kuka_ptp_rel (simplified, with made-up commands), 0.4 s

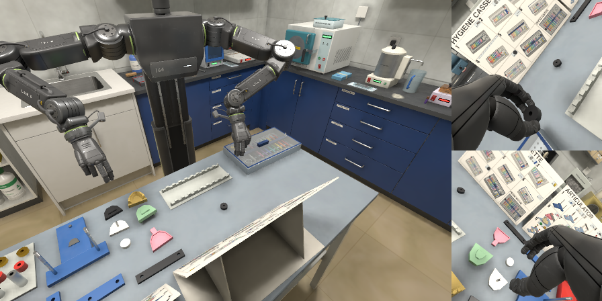R joints 54 86 -74 120 60 -40 30, 452 -341 206, 0 0 -100, 96 26 0, 40, tips 13 13 105, 20 66 106, 5 66 105, -8 34 55, -18 33 50. L joints 74 46 -112 122 22 -63 90, 444 119 121, -1 0 -100, -98 17 0, 19, tips 13 -24 104, 20 -56 105, 6 -55 105, -8 -35 47, -18 -35 43. Torso joints 890. Base. Camera 1042 -247 647, -71 37 -60, 47 88 0

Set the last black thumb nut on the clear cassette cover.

R: PTP_REL {A1 -0.06, A2 0.01, A3 -0.06, A4 -0.44, A5 0.46, A6 0.34, A7 -0.55}
R: GRIP(40.0)
L: PTP_REL {A1 0.02, A2 -0.41, A3 0.06, A4 -0.22, A5 0.20, A6 -0.21, A7 0.00}
L: GRIP(3.7)
SET_base({forward -34.9, left 108.9, turn_left 4.87})
